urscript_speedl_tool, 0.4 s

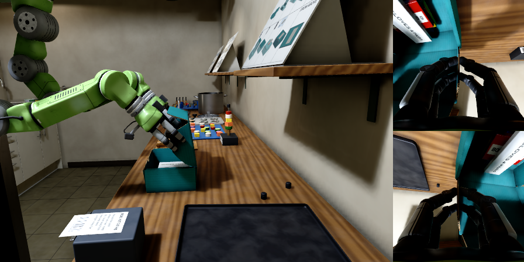R -64 202 767, 68 72 16, -27 4 96, 0, tips 18 -7 146, 18 6 146, -18 7 146, -18 -6 146. L -77 201 1003, 69 72 -8, 14 -3 99, 0, tips 18 6 146, 18 -6 145, -18 -8 146, -18 5 145. Base. Camera 361, -1 21 98, 100 3 0

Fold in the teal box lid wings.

speedl(in_tool([0.067, 0.034, 0.000, 0.38, -0.71, 0.47]), a=5) # right
rq_move(255) # right
set_thumb([0.000, 0.000, 0.000]) # right
set_index([0.000, 0.000, 0.000]) # right
set_middle([0.000, 0.000, 0.000]) # right
set_ring([0.000, 0.000, 0.000]) # right
speedl(in_tool([0.062, -0.036, -0.004, -0.37, -0.73, -0.46]), a=5) # left
rq_move(255) # left
set_thumb([0.000, 0.000, 0.000]) # left
set_index([0.000, 0.000, 0.002]) # left
set_middle([0.000, 0.000, 0.000]) # left
set_ring([0.000, 0.002, 0.005]) # left
set_base([0.000, 0.000, 0.000])
